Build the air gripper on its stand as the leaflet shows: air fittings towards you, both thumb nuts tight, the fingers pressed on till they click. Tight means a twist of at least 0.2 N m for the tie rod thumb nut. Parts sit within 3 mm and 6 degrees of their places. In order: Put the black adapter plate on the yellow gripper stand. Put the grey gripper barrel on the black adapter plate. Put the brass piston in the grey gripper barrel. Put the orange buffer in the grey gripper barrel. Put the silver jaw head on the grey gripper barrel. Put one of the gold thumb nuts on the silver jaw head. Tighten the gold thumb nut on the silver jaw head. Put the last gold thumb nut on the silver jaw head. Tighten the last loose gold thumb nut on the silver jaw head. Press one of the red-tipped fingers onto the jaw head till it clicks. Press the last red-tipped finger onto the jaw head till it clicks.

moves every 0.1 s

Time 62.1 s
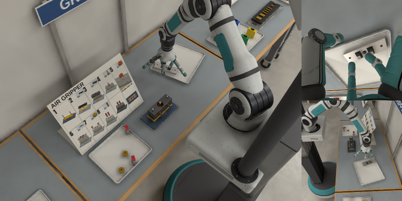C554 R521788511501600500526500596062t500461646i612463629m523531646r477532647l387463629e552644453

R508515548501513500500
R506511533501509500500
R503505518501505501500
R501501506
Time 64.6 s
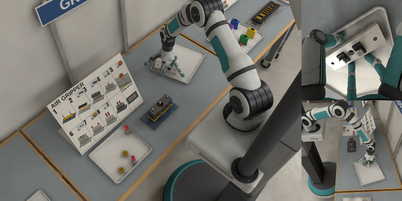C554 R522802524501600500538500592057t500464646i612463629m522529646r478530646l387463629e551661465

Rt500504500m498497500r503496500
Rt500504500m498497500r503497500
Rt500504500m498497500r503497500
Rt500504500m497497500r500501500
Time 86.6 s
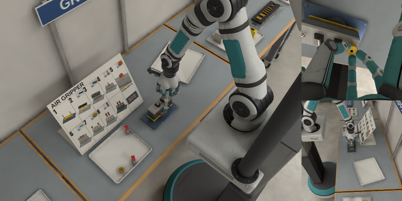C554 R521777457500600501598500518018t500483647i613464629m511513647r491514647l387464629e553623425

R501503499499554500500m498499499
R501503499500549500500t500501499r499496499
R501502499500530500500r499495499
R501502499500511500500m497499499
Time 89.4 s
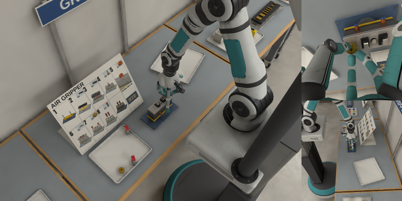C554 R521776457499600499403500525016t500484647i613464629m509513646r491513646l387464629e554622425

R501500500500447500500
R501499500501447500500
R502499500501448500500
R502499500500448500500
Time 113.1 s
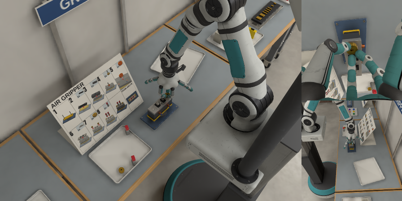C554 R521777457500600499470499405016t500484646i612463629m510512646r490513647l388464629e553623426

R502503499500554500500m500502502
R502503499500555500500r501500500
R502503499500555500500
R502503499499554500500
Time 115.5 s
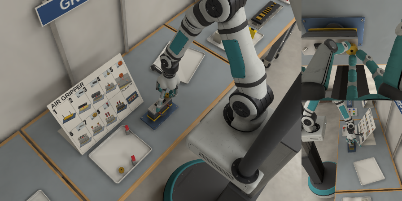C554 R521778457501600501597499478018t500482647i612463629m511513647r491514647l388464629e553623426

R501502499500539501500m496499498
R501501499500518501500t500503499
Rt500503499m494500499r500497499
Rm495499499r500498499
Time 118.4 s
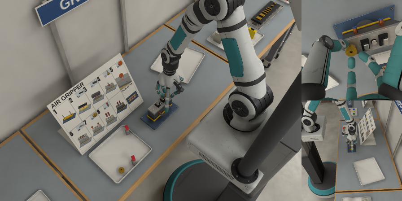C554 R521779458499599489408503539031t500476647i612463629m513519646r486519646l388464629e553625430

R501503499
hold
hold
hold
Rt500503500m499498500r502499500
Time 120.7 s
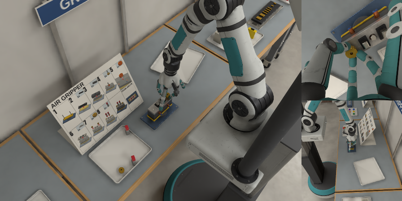C554 R521780457496599489424504565019t500483646i594469643m511513646r491516646l405469642e553626431

R501499499500514501500t500523485i497501501r508480488l506502503
R501499499500514501500i497502502
R501499500500514500500
R501499499500514500500
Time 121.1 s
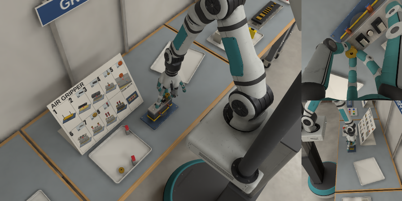C554 R521780457493599490439504579019t500483646i591471645m512513646r491516646l411471645e554625431

R501499499500515500500
R502499499500515500500
R501499499500512500500m485486487r507479487
R501499499500507500500
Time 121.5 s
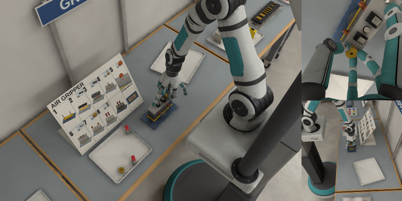C554 R521780457492599492455504589019t500483646i590471645m512513646r492517646l411471645e554625430

Rt501523485i500499499m484486487r505478487
hold
hold
hold
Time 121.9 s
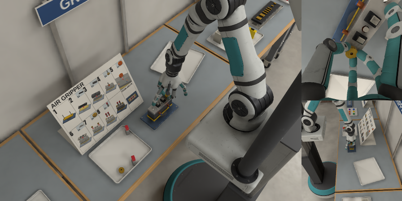C554 R521780457492599492457504590019t500483646i589471645m512513646r492517646l411471645e554625430

R501499500500506501500
R501499500500511501500t501523485m483487487r505477487
R502498500500514500500
R503498500500514500500t501523485m484488489r504476487
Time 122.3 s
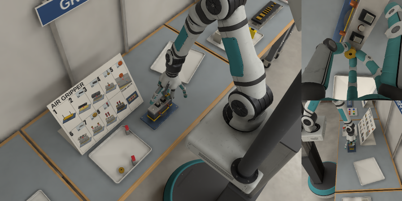C554 R520780457490599493469504595018t500483646i590471645m510512645r491517646l411471645e555625430

R504499499500514500500t501523486i499501501m485489490
R504499499500514500500t501523485
R504499499500513500500t501523485r503475486
R504499499500513500500t501522485m484490489r503474486
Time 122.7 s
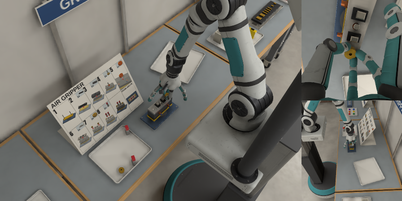C554 R520780457489599496489503599018t500483646i589471645m511511645r492517646l411471645e555624429

R504499499500514500500t501522486r502473486
R504499499499513500500t502523486m484491490
R504499499499509500500t502523486
Rt502523485m484492490
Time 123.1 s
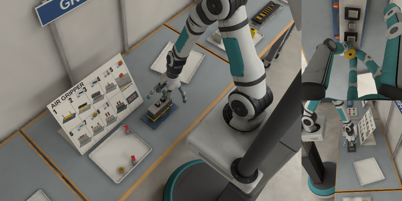C554 R520780457488599497504503600018t500483646i589471645m511511645r492517646l411471645e555624429

Rt502523485r501472485
Rt502523485
R502499500500500500500t502523485
Rt502523485m484493491
Rt502523485m485493491r501471485
Rt502523484r501471484
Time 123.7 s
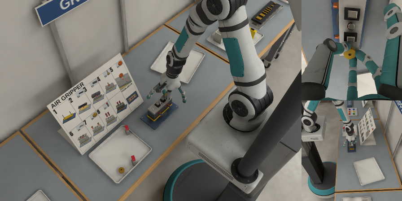C554 R520780458488599497503503600018t500483646i589471645m509511645r491517646l411471645e555624429

R501499500500500500500t502523484
Rt502523485m486493492
Rt502523485m488494493r502471484
Rt502522486m492495495r505472483
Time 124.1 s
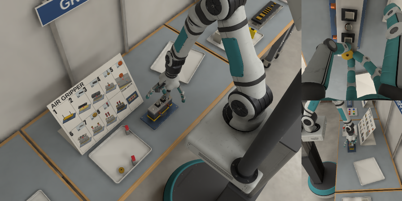C554 R519780458488599498503502600015t500484646i589471645m505510643r487515647l411471645e554624429

Rt502522486
R506500498t501517490m495497497r508479488
R508499498499498500500t500506497m498499499r502492497
R509499497499496499500t500499500m500500499r499500500
R508500497499494499500m499500499
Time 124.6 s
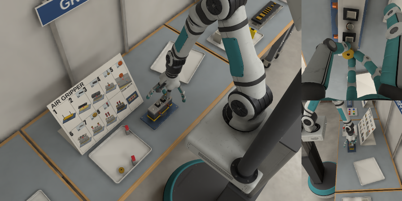C554 R519779458488599498501503600017t500483646i589471645m507511644r488516647l411471645e555624429

R507500498499493500500t500500499m498500499r498500500
R505500499499493500500t500500499m497500498r498499499
R503500499500493500500t500499499m496501498r498501499
R502500500500493499500t500499499m495500497
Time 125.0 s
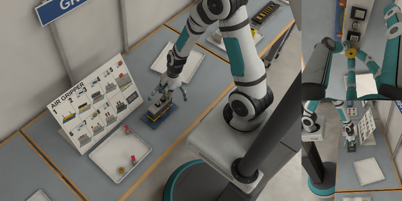C554 R521779457489599496490503599024t500481646i589471645m511514645r486517647l411471645e555624429

R502499500500493499500t500499499m494499497
R502493500t500499500m494499497
R501487498500497499500m494498496
R497482490500494499500
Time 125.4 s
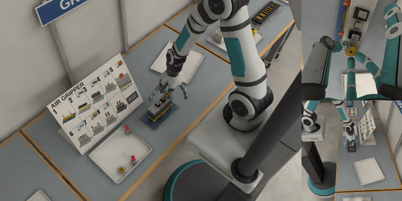C554 R521777457490599495483503599024t500479646i589471645m506514642r485518646l411471645e556623427

R489481480500490498500i509497495m502501501r501500500l491497495
R480486466501483498500t500499501i513496492m506503504l487496492
R473493454501478499500i516495490m507504505l487496492
R469499447500475499500i513496491m506504503r501500500l488496492
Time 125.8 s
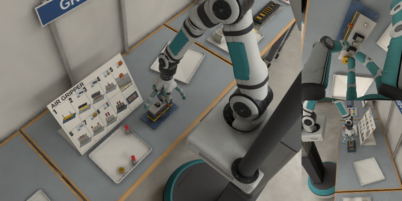C554 R513771444494600495461503592026t500478646i599468639m509516645r486518646l401468639e555619417

R468502445500473499500t500499500i510497493l491497494
R468505444500473499500i507497494m502502501l493498495
R468507444500473499500i506498496l493498495
R468507444501473500500i504498496
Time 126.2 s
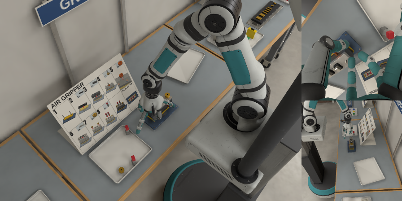C554 R499773420499600494429503570029t500477646i610464632m513518646r486518646l391465632e545621407

R468507444501473500500l496499497
R468508444500473500500
R468509444500473500500i501500499
R468510445500473500500
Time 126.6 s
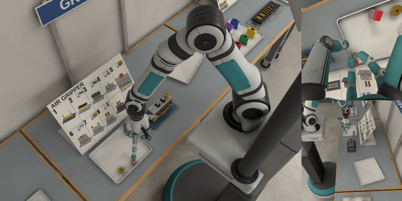C554 R485777396502600497407503537029t500477646i612463629m513519646r486518646l387464630e535626395

R469511445501473501500
R470512448501474501500
R473512452500476501500
R480510464500483501500
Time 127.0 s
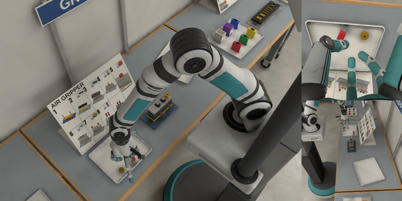C554 R472782374502600500400502499029t500477646i612464629m513519646r486518646l388464630e526634383

R488506477501490501500
R495502490
R499500497
hold
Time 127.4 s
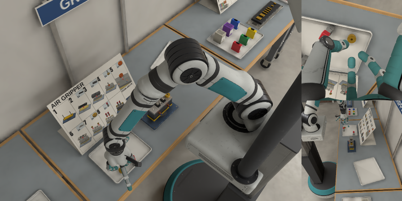C554 R468784368502600501400502490029t500477646i612464629m513519646r486518646l388464630e524637379

hold
R500510501t500496500m503503500r498503500
R500523502499499501500
R500534502t500496500
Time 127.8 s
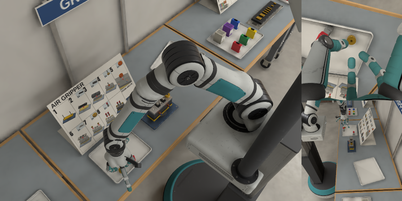C554 R468789368501600500401501490034t500475646i612464629m515520646r485520646l388464630e521640379

R500536501
R501527501500500501500
R502515501500500502500
R501505500
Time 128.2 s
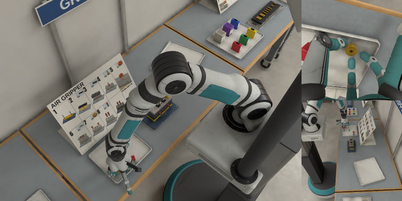C554 R467801368500600500401500490037t500473646i612464629m516522647r484521646l388464630e515648378

hold
R501499500
hold
Rt500501500m499499500r501499500
Rt500505500m497496500r503497500
hold
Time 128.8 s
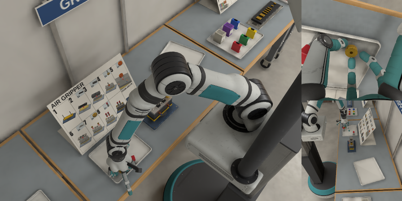C554 R468802368500600500401500490033t500475646i612464629m514520647r486520646l388464630e515649378

Rt500505500m497496500r503496500
Rt500505500m497496500r503496500
Rt500505500m497496500r503496500
Rt500505500m497496500r503496500
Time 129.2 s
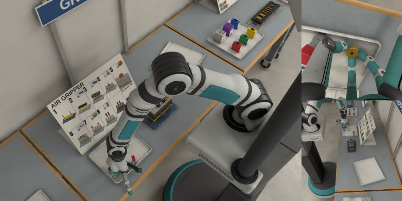C554 R468802368500600500401500490023t500480647i612464629m512516647r489516647l388464630e515649378

Rt500499500m500499500r503496500
Rt500506497i500500501m496495497r503496497
Rt500513493i498501502m493491494r506491494l503501503
Rt500516491i494502505m491489493r507490493l506502505
Rt500512493i494502505m494491494r505492495l508502507
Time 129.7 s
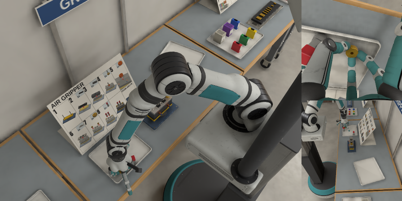C554 R468802368500600500401500490020t500482646i610464631m511515647r489515646l390465632e515649378

Ri494502505l507502506
Rt500511494i494502505r506492495l506502505
Ri494502505l505502504
R501498500i494502504
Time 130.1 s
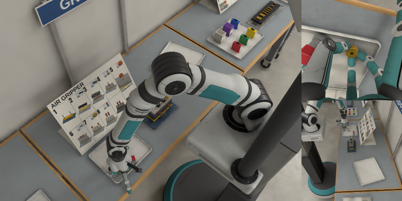C554 R468802368500600500401500490020t500482646i604466636m511515646r489514646l397467638e515649378

R501492500t500512493i494502504m494490494r507492494
R502484501t500513493i493502504l501500501
R504473504500497500500i493502504m493490494r507491494
R506463510500492500500i493502504
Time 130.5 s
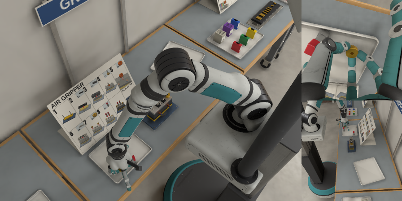C554 R468796369500600500401500488020t500482646i596469642m511515646r490515646l400468640e518644379

R512459522500482500500i493502504m492489493
R519461534500473500500t500514492r507490494
R524467544500467499500t500516491m491487492r508489493l501500500
R526474550500463499500
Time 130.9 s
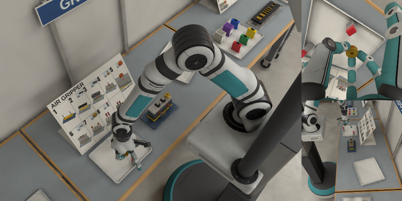C554 R475780382500600499411499454020t500482646i590471645m511515646r490514646l401468640e530631387

R528483553501462500500l501501501
R529489554501463500500l504502502
R529493554501463500500
R529495555501463500500l502500501
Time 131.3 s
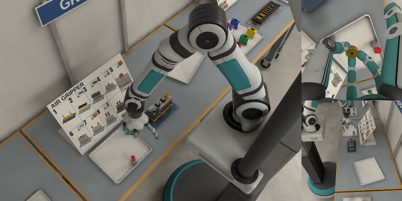C554 R486774405500600499449499414020t500482646i589471645m511515646r490514646l405469642e539624399

R530496555501463499500l503501501
R529496555501464499500l504501502
R528497552501466500500l503501502
R524500545501470500500m492487492l504501502
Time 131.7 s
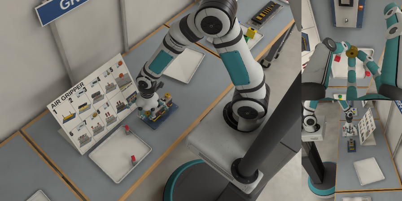C554 R496773425500600499493499400020t500482646i589471645m511515646r490514646l407470644e545622409

R518503533501477500500
R511505519501487500500l501500500
R505505508501495500500l501500500
hold
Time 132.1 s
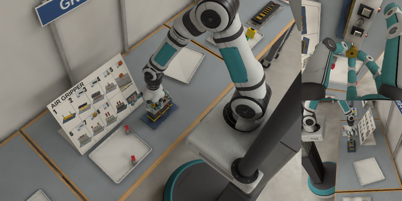C554 R503774437500600499522499402020t500482646i589471645m511515646r490514646l410471645e546623414

R501500500501500500500
hold
R502499500
hold
hold
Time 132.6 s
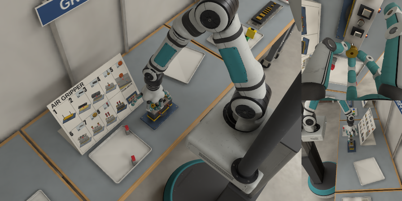C554 R503775437500600500522500402020t500482646i589471645m511515646r490514646l411471645e546623414

R502500501
R502502501500500501500
R502503501
R502504500
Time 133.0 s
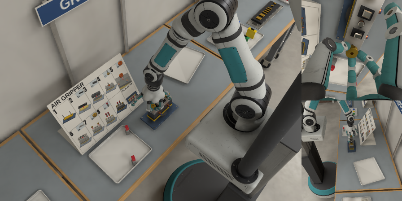C554 R503776438499600500522500402020t500482646i589471645m511515646r490514646l411471645e545623415

R501504500
R501504500
R502504500
R502504500
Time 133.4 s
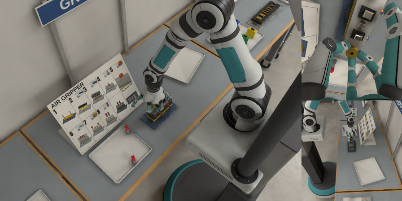C554 R503778438500600500522500402020t500482646i589471645m511515646r490514646l411471645e544624416

R502503500500507500500
R501501500500515500500
R501499500500519500500
R502499500500520500500
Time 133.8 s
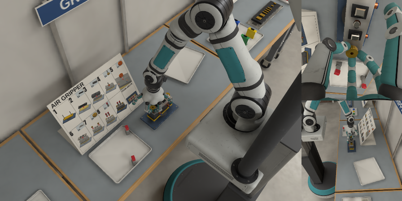C554 R503779438500600500501500400020t500482646i589471645m511514646r490515646l411471645e543625416

R502500500500514500500
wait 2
Rt500513493m492489493r507491494
Rt500506497m497495497r503496497
Rt500499500m501500500r499500500
hold
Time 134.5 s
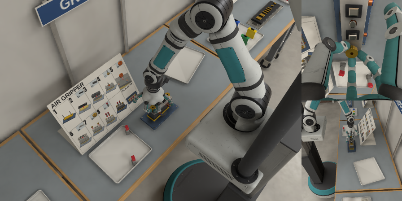C554 R503779437500600500492500400023t500480646i589471645m512515646r489515646l411471645e543625416

Rt500499500m501501500r500501500
Rr500501500
Rt500499500m501502500r499502500
R501498500
R501494500t500499499
R501489500
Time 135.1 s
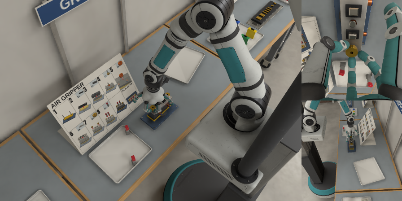C554 R503778437500600500492500400026t500479646i589471645m513517647r488517646l411471645e544624416

R501489500i504499498l496499498
R501492500t500499501i513496492m500501500l487496493
Rt500499501i518494489l484495490
Ri517494488r499501500l485495490
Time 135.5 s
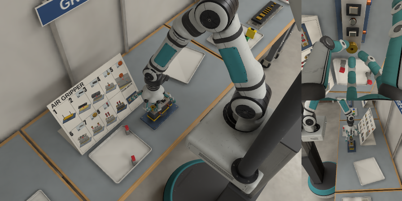C554 R503775437500600500492500400028t500478646i603467638m513518647r488518646l398467638e546623414

R501499501i512496491l489496491
Rl491497493
hold
Ri504499496
Rt500503500m498497500r501498500l499500499
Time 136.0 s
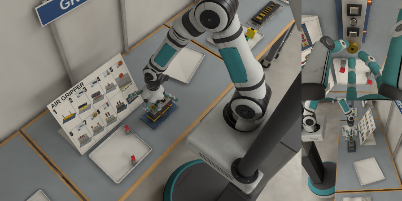C554 R503775438500600500492500400029t500478647i611464631m513518647r487519646l388463630e546623414

Rt500505500m497496500r502497500
R501499499500491500500t500505500m497496500r502497500
R501499499500475500500t500504500m498497500r503496500
R502499500500463500500t500501499m499499499r501499499
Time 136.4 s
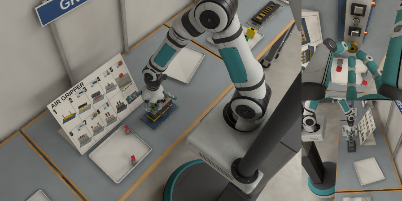C554 R502775437500600500509500400020t500483647i610464632m510514647r489516646l388463629e546623414

R502499501500459501500t500506497i502499498m496495497r503495498l502501502
R502499500500459501500t500501500i503499497m500499500r501498500l499500500
R502499500500459500500t500503499m498497499r502498499l501500501
R501499500500468500500t500506497i500501500m497495497r504495497l504501504
